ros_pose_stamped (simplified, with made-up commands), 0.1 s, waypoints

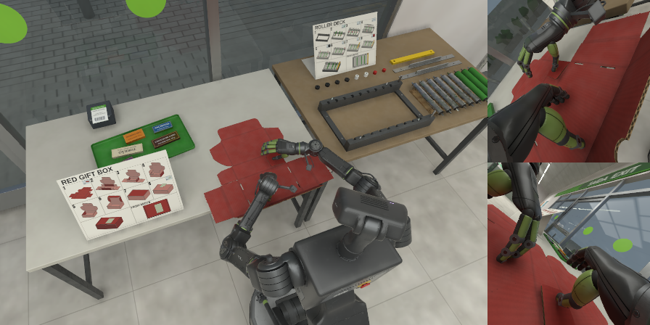R 622 -37 51, 35 60 -72, 20 70 68, 64, tips 14 9 124, 21 88 126, 4 88 125, -12 89 122, -28 90 109. L 464 22 18, -3 2 -100, -87 49 4, 87, tips 15 5 124, 21 -98 125, 4 -96 124, -12 -99 122, -27 -98 106. Base. Camera -155 415 1319, 51 -21 -83, -35 -94 2
right_pose: {position: {x: 0.6224, y: -0.0371, z: 0.0508}, orientation: {x: 0.160, y: 0.913, z: 0.350, w: 0.133}}
right_gripper: {position: 0.0644}
right_thumb: {thumb_x: 0.0143, thumb_y: 0.0085, thumb_z: 0.1240}
right_index: {index_x: 0.0212, index_y: 0.0881, index_z: 0.1256}
right_middle: {middle_x: 0.0043, middle_y: 0.0877, middle_z: 0.1252}
right_ring: {ring_x: -0.0124, ring_y: 0.0887, ring_z: 0.1218}
right_little: {little_x: -0.0279, little_y: 0.0905, little_z: 0.1088}
left_pose: {position: {x: 0.4644, y: 0.0217, z: 0.0180}, orientation: {x: 0.506, y: -0.862, z: -0.018, w: 0.008}}
left_gripper: {position: 0.0869}
left_thumb: {thumb_x: 0.0150, thumb_y: 0.0046, thumb_z: 0.1245}
left_index: {index_x: 0.0210, index_y: -0.0984, index_z: 0.1254}
left_middle: {middle_x: 0.0039, middle_y: -0.0962, middle_z: 0.1240}
left_ring: {ring_x: -0.0122, ring_y: -0.0993, ring_z: 0.1218}
left_little: {little_x: -0.0275, little_y: -0.0977, little_z: 0.1058}
base: {forward: 0.0000, left: 0.0000, turn_left: 0.000}

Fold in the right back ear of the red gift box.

right_pose: {position: {x: 0.6076, y: -0.0846, z: 0.1220}, orientation: {x: 0.172, y: 0.913, z: 0.344, w: 0.134}}
right_gripper: {position: 0.0666}
right_thumb: {thumb_x: 0.0154, thumb_y: 0.0066, thumb_z: 0.1242}
right_index: {index_x: 0.0211, index_y: 0.0883, index_z: 0.1256}
right_middle: {middle_x: 0.0043, middle_y: 0.0879, middle_z: 0.1252}
right_ring: {ring_x: -0.0123, ring_y: 0.0891, ring_z: 0.1217}
right_little: {little_x: -0.0279, little_y: 0.0906, little_z: 0.1090}
left_pose: {position: {x: 0.4609, y: 0.0229, z: 0.0020}, orientation: {x: 0.505, y: -0.861, z: -0.044, w: 0.025}}
left_gripper: {position: 0.0915}
left_thumb: {thumb_x: 0.0155, thumb_y: 0.0040, thumb_z: 0.1242}
left_index: {index_x: 0.0209, index_y: -0.0982, index_z: 0.1254}
left_middle: {middle_x: 0.0041, middle_y: -0.1044, middle_z: 0.1271}
left_ring: {ring_x: -0.0121, ring_y: -0.0994, ring_z: 0.1218}
left_little: {little_x: -0.0276, little_y: -0.0992, little_z: 0.1055}
base: {forward: -0.0003, left: 0.0000, turn_left: 0.000}
